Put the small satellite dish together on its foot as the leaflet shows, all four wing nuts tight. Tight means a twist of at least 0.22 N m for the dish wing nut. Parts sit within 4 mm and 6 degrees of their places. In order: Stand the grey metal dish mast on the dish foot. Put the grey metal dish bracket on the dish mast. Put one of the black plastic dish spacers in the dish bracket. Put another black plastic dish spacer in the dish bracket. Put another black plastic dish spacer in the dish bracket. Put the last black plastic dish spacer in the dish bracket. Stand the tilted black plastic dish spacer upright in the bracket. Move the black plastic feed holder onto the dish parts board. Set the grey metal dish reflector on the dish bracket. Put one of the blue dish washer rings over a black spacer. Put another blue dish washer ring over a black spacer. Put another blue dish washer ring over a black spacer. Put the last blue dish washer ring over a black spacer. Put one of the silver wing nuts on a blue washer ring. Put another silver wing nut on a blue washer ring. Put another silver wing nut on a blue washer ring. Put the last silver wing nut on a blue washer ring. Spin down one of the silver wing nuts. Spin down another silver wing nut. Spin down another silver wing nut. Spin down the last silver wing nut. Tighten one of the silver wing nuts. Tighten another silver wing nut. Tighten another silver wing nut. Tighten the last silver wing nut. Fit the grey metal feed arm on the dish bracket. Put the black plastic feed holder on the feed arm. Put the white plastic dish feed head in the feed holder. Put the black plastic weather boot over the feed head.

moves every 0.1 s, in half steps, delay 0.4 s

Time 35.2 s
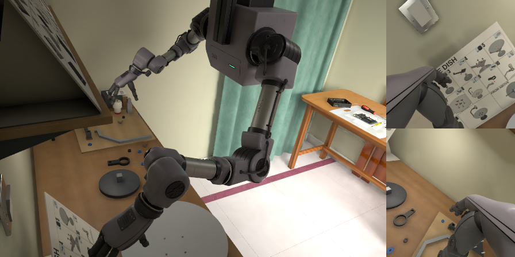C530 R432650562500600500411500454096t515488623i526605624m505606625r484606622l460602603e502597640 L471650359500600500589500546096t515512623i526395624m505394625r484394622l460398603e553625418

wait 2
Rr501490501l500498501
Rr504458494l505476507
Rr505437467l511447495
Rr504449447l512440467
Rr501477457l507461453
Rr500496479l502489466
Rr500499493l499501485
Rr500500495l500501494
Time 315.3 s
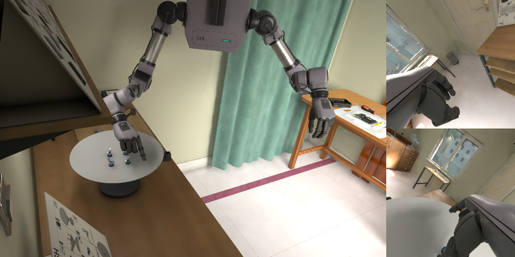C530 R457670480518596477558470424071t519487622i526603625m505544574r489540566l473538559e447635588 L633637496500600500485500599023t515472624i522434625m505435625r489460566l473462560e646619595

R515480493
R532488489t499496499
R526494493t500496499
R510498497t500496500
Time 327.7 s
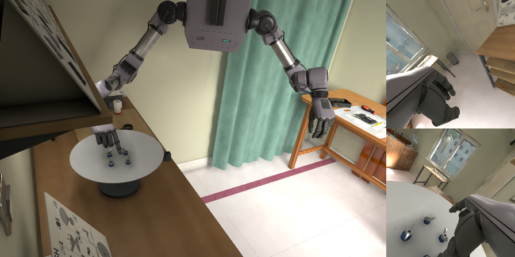C530 R436665482518596476558470424071t516488623i526603625m505544574r489540566l473538559e429625589 L632637496500600500485500599023t515472624i522434625m505435625r489460566l473462560e646619595

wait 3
R501506503
R502514505
R502520505
R505518504
R515510506
R524504509
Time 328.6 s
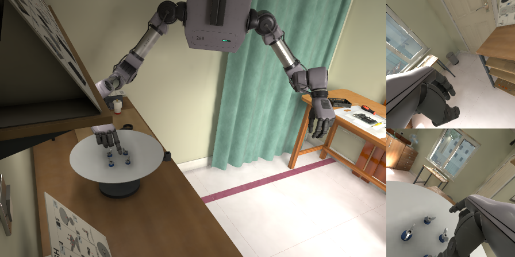C530 R436666482518596476558470424071t516488623i526603625m505544574r489540566l473538559e429625589 L632637496500600500485500599023t515472624i522434625m505435625r489460566l473462560e646619595

R533500497
R534500483
R530500466t502501501
R514500456t502502501
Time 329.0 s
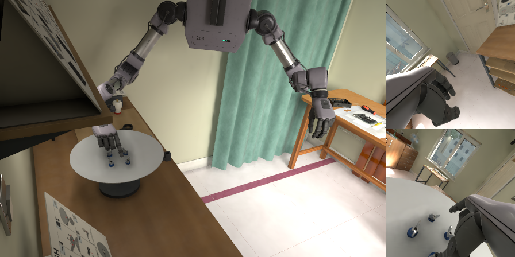C530 R438669484518595476558470424071t515488623i526603625m505544574r489540566l473538559e432627591 L632637496500600500485500599023t515472624i522434625m505435625r489460566l473462560e646619595

R492498459t501505502
R473498469t499507502
R459498489t498507502
R454500508
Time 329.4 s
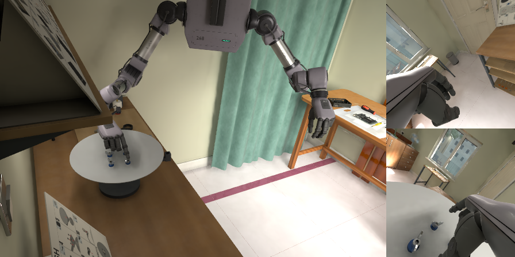C530 R443669481518596477558471424075t515484621i526603625m505544574r489540566l473538559e436629588 L632637496500600500485500599023t515472624i522434625m505435625r489460566l473462560e646619595

R462502528t496500500
R476502542t496497499
R495502547t497493497
R514502542t499491497
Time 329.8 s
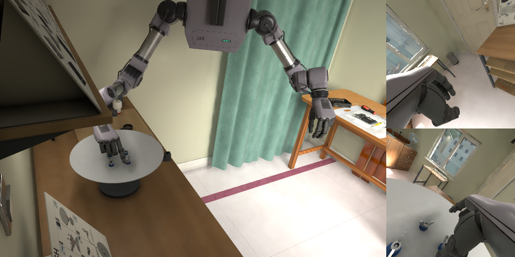C530 R440669475518595477558470424067t518491624i526603625m505544574r489540566l473538559e436627581 L633637496500600500485500599023t515472624i522434625m505435625r489460566l473462560e646619595

R531502520t501491497
R537498499t503493498
R526486493t504499499
R508474495t505503501
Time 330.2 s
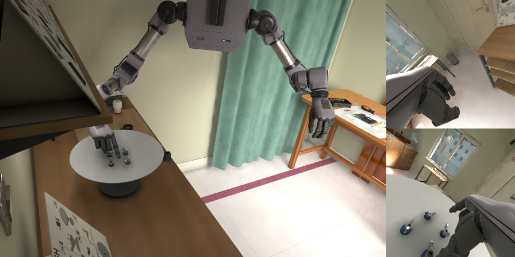C530 R434669482518595476558470424064t512495624i526603625m505544574r489540566l473538559e430626588 L632637496500600500485500599023t515472624i522434625m505435625r489460566l473462560e646619595

R484478492t504506502
R468488488t501503502
R474494490t499501501
hold
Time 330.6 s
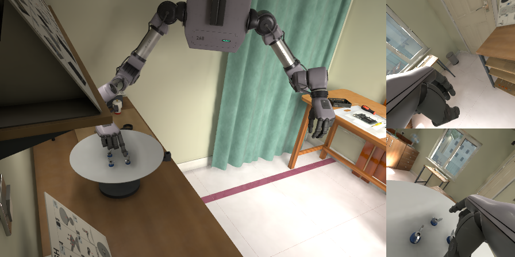C530 R440667484518596477558471424074t514485621i526603625m505544574r489540566l473538559e432628591 L632637496500600500485500599023t515472624i522434625m505435625r489460566l473462560e646619595

hold
hold
hold
hold
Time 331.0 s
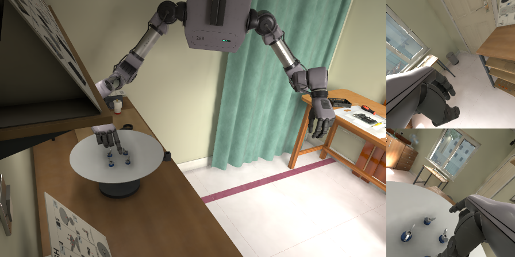C530 R436665482518596476558470424070t515488623i526603625m505544574r489540566l473538559e429625589 L632637496500600500485500599023t515472624i522434625m505435625r489460566l473462560e646619595

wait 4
R501500496
R507500477
R513500454
R519498437
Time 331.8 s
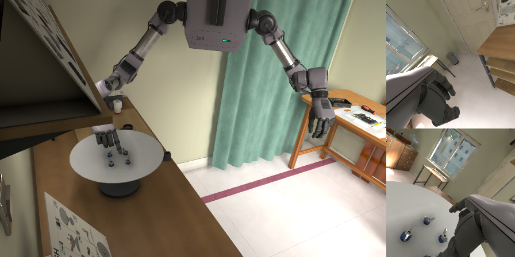C530 R436665482518596476558470424070t515488623i526603625m505544574r489540566l473538559e429625589 L632637496500600500485500599023t515472624i522434625m505435625r489460566l473462560e646619595

R522498436
R521498439
R515498450
R509498471
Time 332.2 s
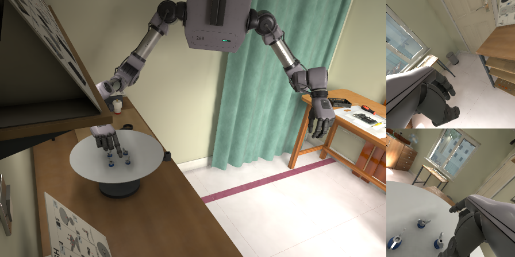C530 R438665473518595477558470424070t515488623i526603625m505544574r489540566l473538559e435626579 L632637496500600500485500599023t515472624i522434625m505435625r489460566l473462560e646619595

hold
R500502500
hold
hold
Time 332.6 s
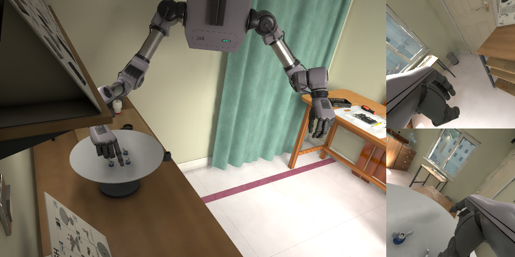C530 R441665463518595477558470424070t515488623i526603625m505544574r489540566l473538559e441623568 L632637496500600500485500599023t515472624i522434625m505435625r489460566l473462560e646619595

hold
hold
hold
hold
hold
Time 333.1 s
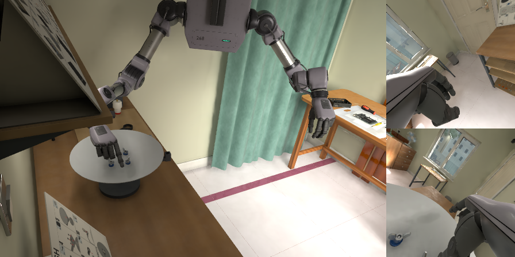C530 R441665463518596476558470424070t515488623i526603625m505544574r489540566l473538559e441623568 L632637496500600500485500599023t515472624i522434625m505435625r489460566l473462560e646619595

R499510502
R497518501
R500520500
R500514500
R496508516
R492504533
R505502538
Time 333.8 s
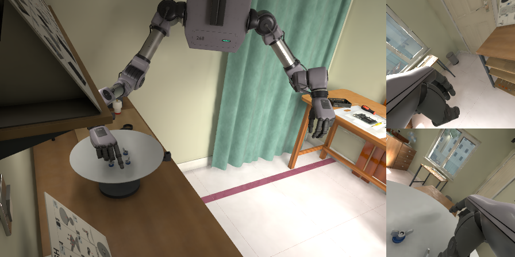C530 R441667463518596477558470424070t515488623i526603625m505544574r489540566l473538559e442623568 L632637496500600500485500599023t515472624i522434625m505435625r489460566l473462560e646619595

R525502531t502497500
R541502509
R545502483t503498500
R534500460t503502501
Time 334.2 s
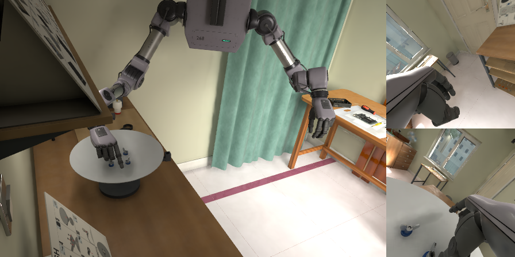C530 R440669467518596476558470424068t513490623i526603625m505544574r489540566l473538559e440625571 L632637496500600500485500599023t515472624i522434625m505435625r489460566l473462560e646619595

R517500449t502505502
R494500453t501507502
R475500465t500508503
R457498488t498507502
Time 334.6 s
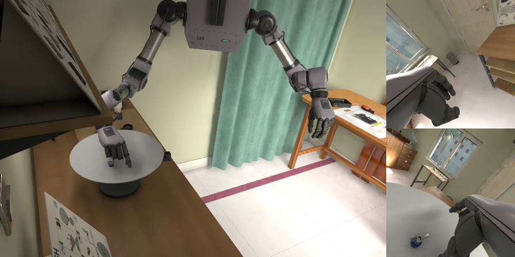C530 R449669466518596477558471424076t516482621i526603625m505544574r489540566l473538559e446628572 L632637496500600500485500599023t515472624i522434625m505435625r489460566l473462560e646619595

R451498511t496504501
R461500535
R480502548t496496498
R504502546t497493497
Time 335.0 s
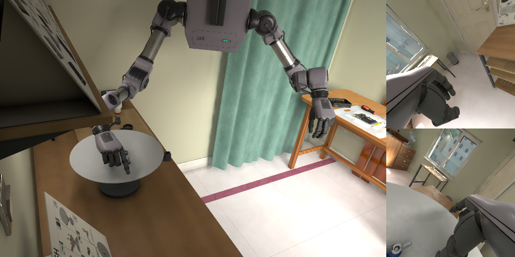C530 R446669459518596477558470424070t519489623i526603625m505544574r489540566l473538559e447624564 L633637496500600500485500599023t515472624i522434625m505435625r489460566l473462560e646619595

R523502536t499491497
R539502517t501491497
R546502496t503494498
R538500472t504500500
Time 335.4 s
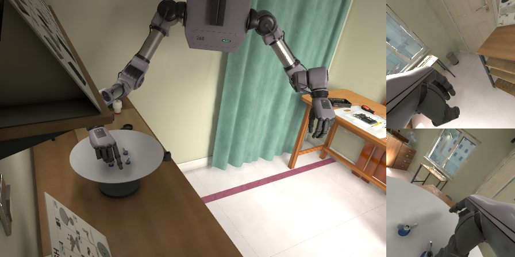C530 R440669466518595476558470424063t514496625i526603625m505544574r489540566l473538559e441624570 L632637496500600500485500599023t515472624i522434625m505435625r489460566l473462560e646619595

R525500456t506504502
R505498453t505507503
R482496461t502509503
R462496481
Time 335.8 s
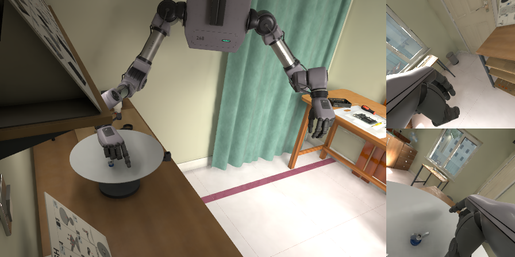C530 R447669468518596476558471424074t511484620i526603625m505544574r489540566l473538559e443628574 L632637496500600500485500599023t515472624i522434625m505435625r489460566l473462560e646619595

R453498506t497504501
R459502529t497498499
R472502545t496494498
R497502548t499493498
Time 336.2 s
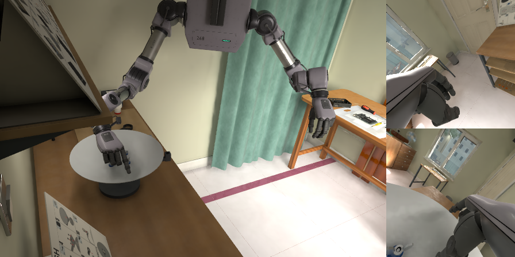C530 R447669460518596477558470424067t519491623i526603625m505544574r489540566l473538559e447624565 L633637496500600500485500599023t515472624i522434625m505435625r489460566l473462560e646619595

R516502542
R533504521
R542504501t504495499
R543504478t505497500
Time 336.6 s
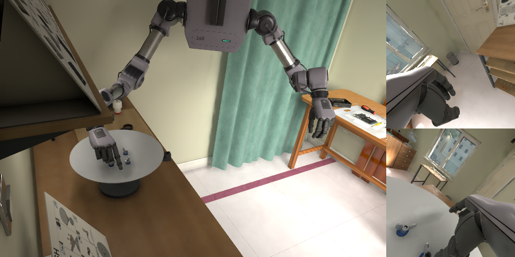C530 R440669466518595476558470424060t515498624i526603625m505544574r489540566l473538559e441624569 L632637496500600500485500599023t515472624i522434625m505435625r489460566l473462560e646619595

R534506461t507500501
R517506455t507502501
R498504459t508504501
R474502478t503501501
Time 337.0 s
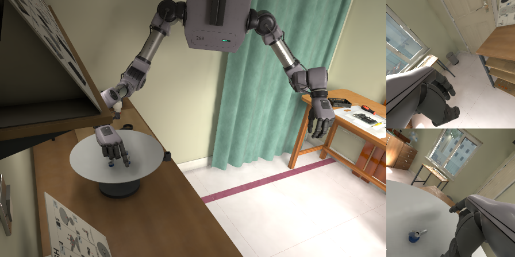C530 R445669468517596476559471425068t511491622i526603625m505544574r489540566l473538559e442627574 L632637496500600500485500599023t515472624i522434625m505435625r489460566l473462560e646619595

R456498496t498497500
R461500524t497497500
R472502541
R493504547
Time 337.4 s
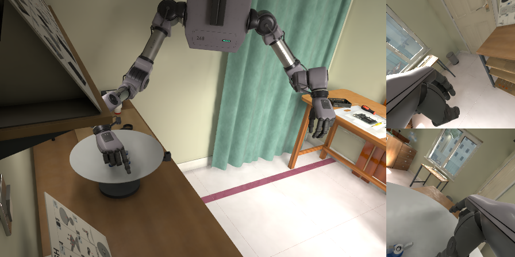C530 R447669460518596477558471424067t518491623i526603625m505544574r489540566l473538559e447624565 L633637496500600500485500599023t515472624i522434625m505435625r489460566l473462560e646619595

R514504544t500497499
R534504530t501496499
R543502510
R545500483
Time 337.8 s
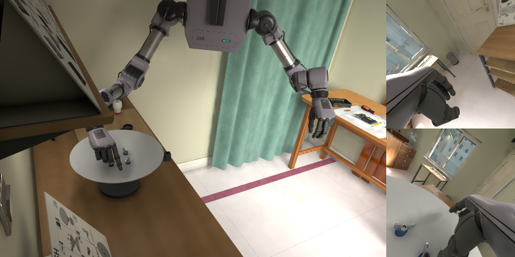C530 R439669465518596476558470424068t515491624i526603625m505544574r489540566l473538559e441623568 L632637496500600500485500599023t515472624i522434625m505435625r489460566l473462560e646619595

R537500463t502503501
R514498452t500502501
R491498456
R468498471
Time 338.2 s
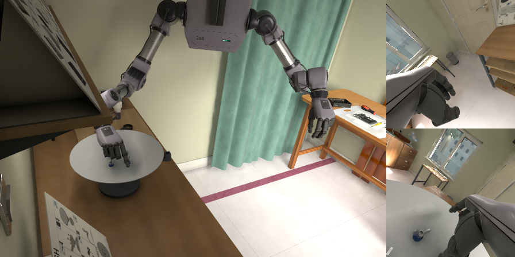C530 R447670469518596477558471424073t515485622i526603625m505544574r489540566l473538559e444628574 L632637496500600500485500599023t515472624i522434625m505435625r489460566l473462560e646619595

R457500490
R454500515t499500500
R462500533
R485500541t497497499
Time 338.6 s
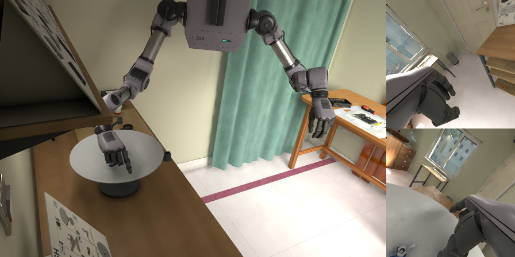C530 R447670460518595477558470424071t516487623i526603625m505544574r489540566l473538559e447624564 L632637496500600500485500599023t515472624i522434625m505435625r489460566l473462560e646619595

R504498540t498494498
R510488525t500494498
R506478507t502494498
R503476482t503495499
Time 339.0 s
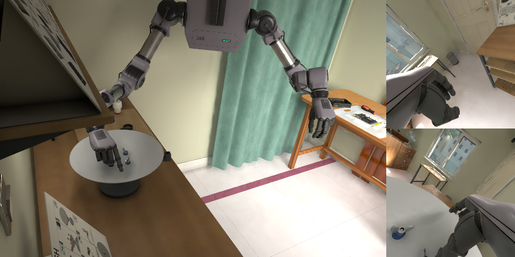C530 R440669464518595476558470424066t515492624i526603625m505544574r489540566l473538559e442623567 L632637496500600500485500599023t515472624i522434625m505435625r489460566l473462560e646619595

R503482465t501499500
R502492473t501502501
R502498490
hold
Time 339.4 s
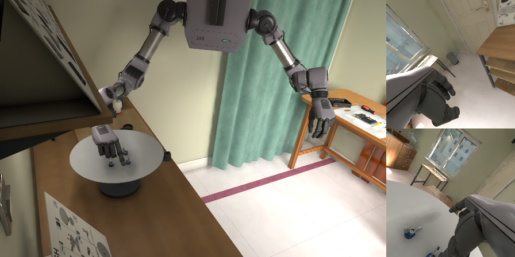C530 R441666467518596476558470424073t514485622i526603625m505544574r489540566l473538559e440625571 L632637496500600500485500599023t515472624i522434625m505435625r489460566l473462560e646619595

hold
R495508507
R491518514
R493524512
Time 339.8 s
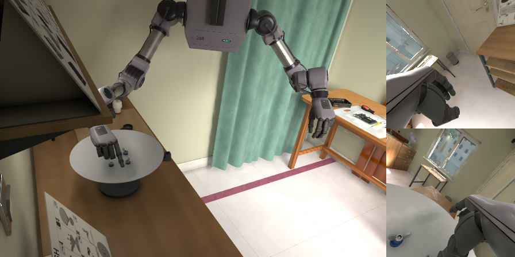C530 R442665463518596477558470424071t515487623i526603625m505544574r489540566l473538559e442623568 L632637496500600500485500599023t515472624i522434625m505435625r489460566l473462560e646619595

R498522506
R503514514
R508504529
R522502527
